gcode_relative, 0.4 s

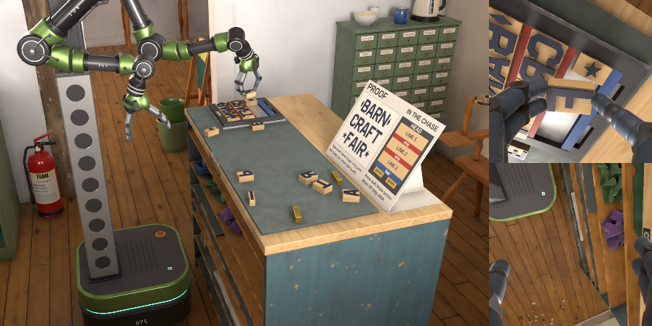R 108 -226 96, 27 -3 -96, 96 -11 27, 126, tips 0 -75 146, 12 74 147, -12 74 147. L 568 58 98, -3 -2 -100, 92 38 -3, 45, tips 0 31 145, 12 -31 147, -12 -32 146. Base. Camera -58 -1988 876, 25 85 -47, 96 -29 -1

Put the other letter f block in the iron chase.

T2 G91 G1 X12.6 Y-2.9 Z-12.4 A-0.3 B1.9 C-13.5 S30.2
